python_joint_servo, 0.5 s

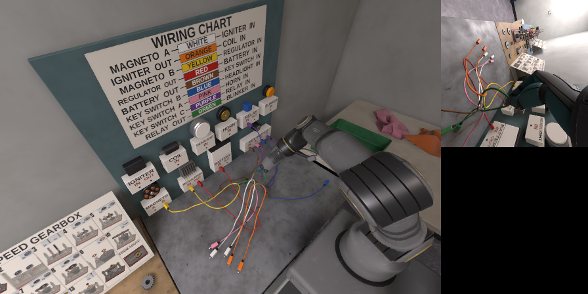R joints -76 34 -100 130 -97 -81 17, 420 44 246, 49 1 -87, -2 100 0, 0, tips 13 34 105, 14 42 105, 5 38 53. Torso joints 595. Base. Camera 125 401 800, 60 -40 -69, -62 -78 -8
arm.servo_j([-1.323, 0.595, -1.742, 2.276, -1.685, -1.406, 0.301])
arm.gripper.move(0.000)
arm.move_thumb(0.013, 0.034, 0.105)
arm.move_index(0.014, 0.042, 0.105)
arm.move_middle(0.005, 0.038, 0.053)
torso.move(0.595)
base.move(0.000, 0.000, 0.000)

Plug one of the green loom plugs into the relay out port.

arm.servo_j([-1.395, 0.520, -1.822, 2.079, -1.787, -1.580, 0.257])
arm.move_thumb(0.017, 0.066, 0.089)
arm.move_index(0.020, 0.012, 0.088)
